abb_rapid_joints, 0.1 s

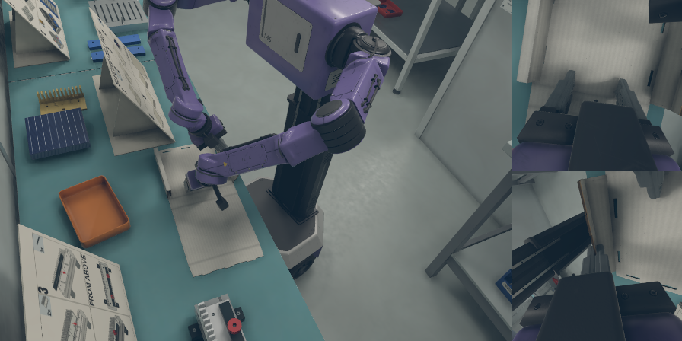R joints 90 10 63 88 -31 -78 9, 345 41 909, -52 15 -84, 81 -24 -54, 2. L joints 98 34 46 94 -34 -41 -68, 463 91 870, -12 -49 -87, -97 25 0, 66. Torso joints 834. Base. Camera 877 742 1820, -46 -47 -75, -78 61 10
T_ROB_R: MoveAbsJ [89.9,10.4,62.9,87.6,-30.5,-78.0,9.5], vmax, fine, tool0;
T_ROB_R: g_MoveTo 1.8;
T_ROB_L: MoveAbsJ [97.7,33.6,45.7,94.0,-34.1,-41.3,-68.0], vmax, fine, tool0;
T_ROB_L: g_MoveTo 65.7;
Set_torso [834.0];
Set_base [0.0,0.0,0.0];

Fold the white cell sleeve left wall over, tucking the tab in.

T_ROB_R: MoveAbsJ [83.3,9.7,64.5,78.0,-20.8,-85.8,3.6], vmax, fine, tool0;
T_ROB_R: g_MoveTo 0.0;
T_ROB_L: MoveAbsJ [96.5,33.3,45.8,93.0,-34.1,-41.1,-68.6], vmax, fine, tool0;
T_ROB_L: g_MoveTo 66.0;
Set_torso [832.8];
